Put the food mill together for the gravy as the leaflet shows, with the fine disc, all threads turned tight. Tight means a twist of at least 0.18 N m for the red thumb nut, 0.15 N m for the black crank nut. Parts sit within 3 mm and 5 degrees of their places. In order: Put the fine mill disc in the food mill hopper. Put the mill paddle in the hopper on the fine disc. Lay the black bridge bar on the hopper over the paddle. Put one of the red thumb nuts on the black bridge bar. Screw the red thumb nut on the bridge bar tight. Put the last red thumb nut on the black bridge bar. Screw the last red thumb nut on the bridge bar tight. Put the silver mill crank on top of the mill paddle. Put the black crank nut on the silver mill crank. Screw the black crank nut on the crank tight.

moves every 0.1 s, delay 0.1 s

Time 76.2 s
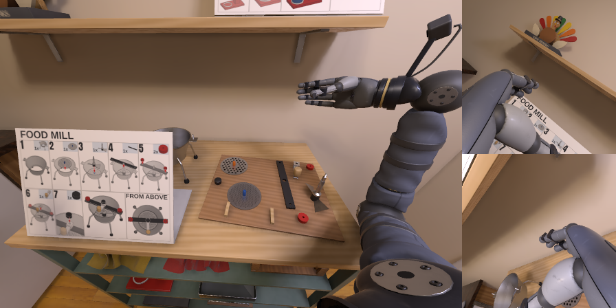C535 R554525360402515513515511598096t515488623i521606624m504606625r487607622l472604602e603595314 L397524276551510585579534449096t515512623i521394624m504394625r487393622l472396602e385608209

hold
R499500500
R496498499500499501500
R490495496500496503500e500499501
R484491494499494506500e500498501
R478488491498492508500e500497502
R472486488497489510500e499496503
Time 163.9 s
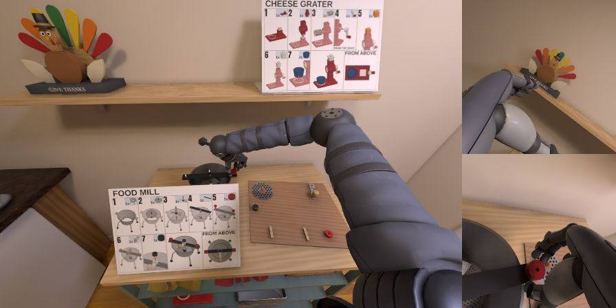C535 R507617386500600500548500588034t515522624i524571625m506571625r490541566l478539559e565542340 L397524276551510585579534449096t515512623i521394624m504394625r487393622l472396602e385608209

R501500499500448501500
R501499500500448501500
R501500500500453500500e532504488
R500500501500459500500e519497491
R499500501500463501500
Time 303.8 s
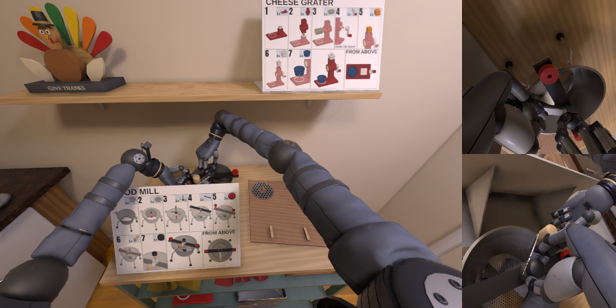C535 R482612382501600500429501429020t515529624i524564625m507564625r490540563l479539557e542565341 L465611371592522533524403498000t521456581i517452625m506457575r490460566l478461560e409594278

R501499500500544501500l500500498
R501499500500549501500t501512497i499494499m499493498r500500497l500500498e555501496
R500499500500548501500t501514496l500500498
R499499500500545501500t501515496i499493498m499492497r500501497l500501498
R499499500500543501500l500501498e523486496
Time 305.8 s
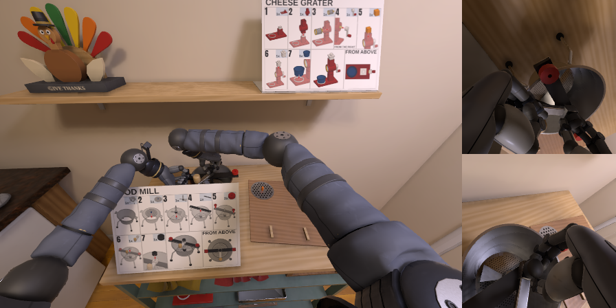C535 R482612382500600500583499555014t509532623i524564625m506559623r490543556l478542551e537558341 L465611371592522533525403498000t521456581i517452625m506457575r490460566l478461560e409594278

Rt514513496
R499500503
hold
Rt507506499i499495499m500499500
Rt499500500i500499500m500500499
Rt500498500i500501500m500502500
Rt501497500i500503500m500503500
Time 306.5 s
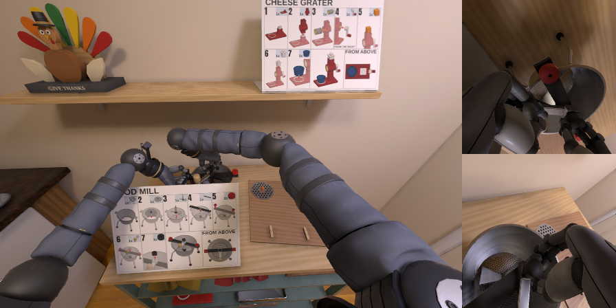C535 R482612382501600500585499553015t508531623i524564625m506559624r490543556l478542551e535557340 L465611371592523533525403498000t521456581i517452625m506457575r490460566l478461560e409594278

Rt502497500i500504500m500504501
Rt505494501i500507500m500509501r500499502l500499501
Rt507493501i500505500m500509501r500500504l501497503
Rt507494501m500507501r500499505l500499504
Rt504497501m500504501r500497505l501498504
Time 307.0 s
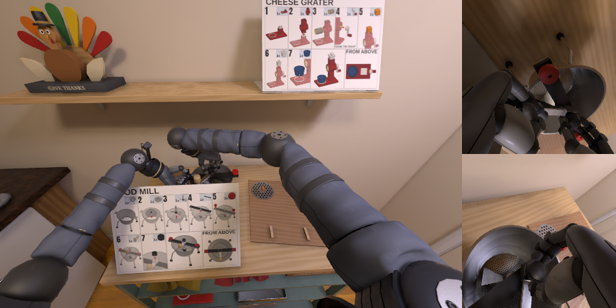C535 R482612382500600500585500553030t511524624i524571625m506568624r490543558l478541552e535557340 L465611371592522533525403498000t521456581i517452625m506457575r490460566l478461560e409594278

Rt502500500r500497504l501499506
Rr500498503 L496499500
Rr500500502l500500503e500495500 L489497501e499499500
Rr500500502 L478493500e492495498
R500499500l500500501e500493500 L469491498e492496498
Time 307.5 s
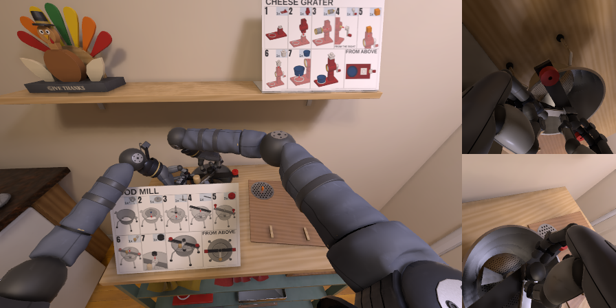C535 R482612382500600500584500553034t515522624i524571625m506572625r490540564l479539559e535556340 L463610371592523533525403498000t521456581i517452625m506457575r490460566l478461560e409594278

R500498500e500493500 L464489495e484492493
L465490492
L472491492
R500499499 L482494495
Rt500504500i500496500m500495500 L491497497
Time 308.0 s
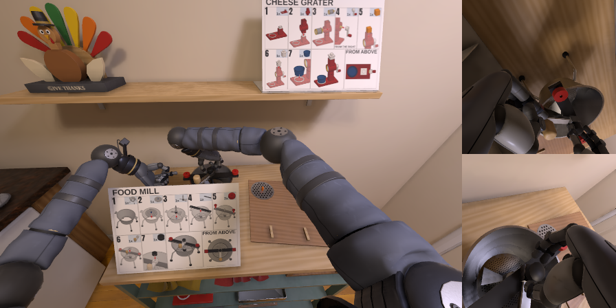C535 R482612382500600500584500554034t515522624i524571625m506572625r490540565l479539560e535554340 L446605369592522533525403498000t521456581i517452625m506457575r490460566l478461560e401590274

hold
Ri500496500m500495500
Rt500503500i500496500m500495500 L500500500
Rt500503500i500496500m500495500
Rt500503500i500496500m501495500
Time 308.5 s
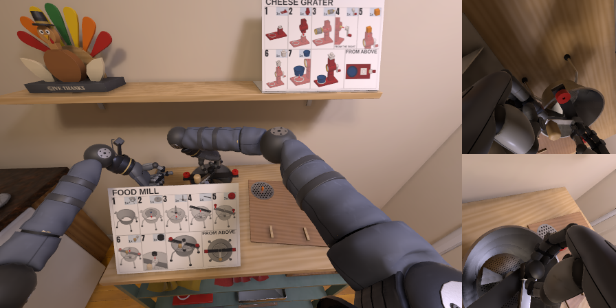C535 R482611382500600500584500554025t515526624i524567625m506566625r490540565l479539560e534554340 L443605368592523533525403498000t521456581i517452625m506457575r490460566l478461560e400590273

Rt500499500i500495500m501497500
Rt500503499i500499500m500498499
Rt501509498i499498499m499497498r500501498l500501498
Rt501514497i499498499m499496498r500500497l501500497
R500500500500488500500t501512497l501500497
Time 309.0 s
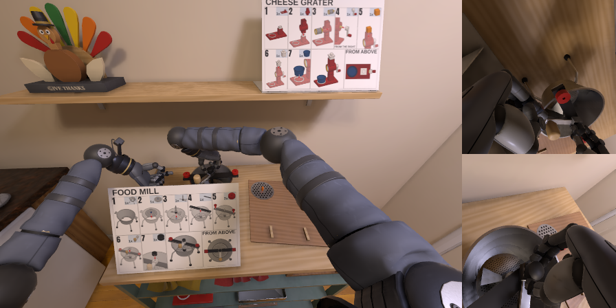C535 R482611382500600500584500553023t515525624i524564626m506562626r490540565l479539560e534554340 L443605368592523533525403498000t521456581i517452625m506457575r490460566l478461560e400590273

R500499501500466500500i500495499m500494498r500500497l501501497
R501499501500451501500i500494498r500500497l501500497e545488506
R501499500500447501500t500510498l500500498
R501500499500458500500r500500497l500500498
R499499500500479500500
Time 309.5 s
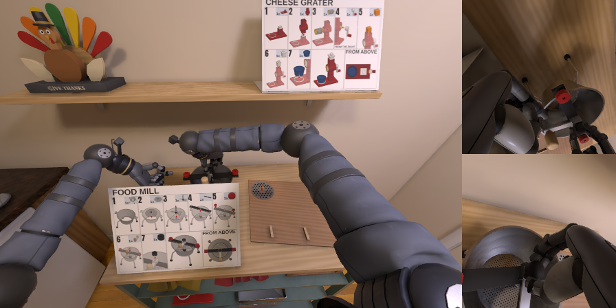C535 R482611383500600500537500593020t516528624i524564625m506562625r490540560l479539555e550551342 L443604368592522533525403498000t521456581i517452625m506457575r490460566l478461560e400590274

Rt500511497m500495498r500501498l500501498
hold
R500499499
Rr499501499l500501498
hold
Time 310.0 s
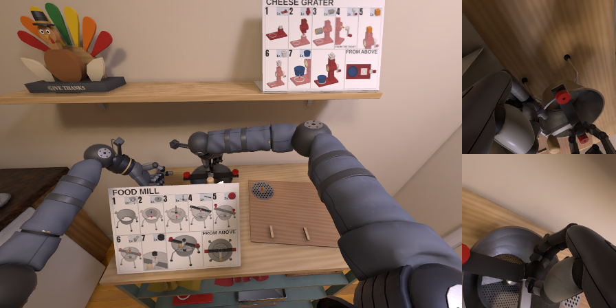C535 R482611382500600500519500598020t515528624i524564625m506562625r490541558l479540553e556551342 L443605368592522533524403498000t521456581i517452625m506457575r490460566l478461560e400590273

hold
Rr500501499
R500499500
R501499502
Rt500506499i499498500m500497499
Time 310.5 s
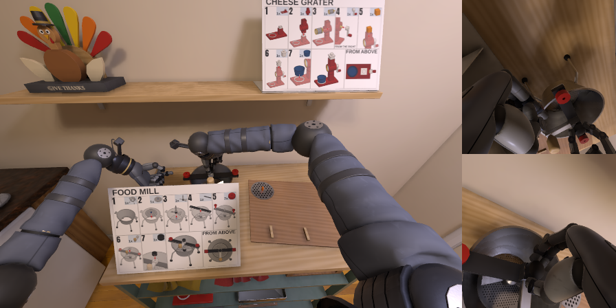C535 R482611382500600500519500598020t515528624i524564625m506562625r490542556l478541551e556551342 L443605368592523533525403498000t521456581i517452625m506457575r490460566l478461560e400590273

R501499501t501500500i500501500m500500501
Rt500499500i500502500m500502500
Rt500498500i500503500m500503500
Rt500497500i500504500m500504499
Rt500494500i500507500m500509500r500499502l500499501
